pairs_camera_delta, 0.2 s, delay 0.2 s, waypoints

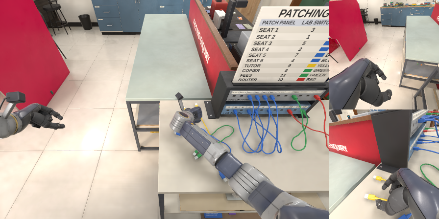R 128 8 846, -19 -2 98, 96 -19 18, 15, tips 15 25 124, 15 68 125, 6 43 74, -10 40 66, -22 39 59. L -365 42 550, 46 37 81, 53 62 -58, 15, tips 15 -26 124, 15 -69 125, 7 -43 74, -10 -40 66, -22 -39 60. Base. Head 0 47. Camera 1493, 0 -68 -73

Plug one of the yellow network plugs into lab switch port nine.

R: position x=+0 y=+2 z=+6 rotation rx=-0.4 ry=-0.1 rz=-0.1 grip=-1 thumb thumb_x=+0 thumb_y=+0 thumb_z=+0 index index_x=+0 index_y=-1 index_z=+0 middle middle_x=+0 middle_y=+0 middle_z=+0 ring ring_x=+0 ring_y=+1 ring_z=+0 little little_x=+0 little_y=+0 little_z=+0 | L: position x=+0 y=-1 z=+0 rotation rx=-0.2 ry=-0.5 rz=-0.5 grip=-1 thumb thumb_x=+0 thumb_y=+0 thumb_z=+0 index index_x=+0 index_y=+0 index_z=+0 middle middle_x=-1 middle_y=+0 middle_z=-1 ring ring_x=+0 ring_y=+0 ring_z=-1 little little_x=+0 little_y=+0 little_z=+0 | base forward=+0 left=+0 turn_left=+0.0 | head pan=-0.2 tilt=-0.1
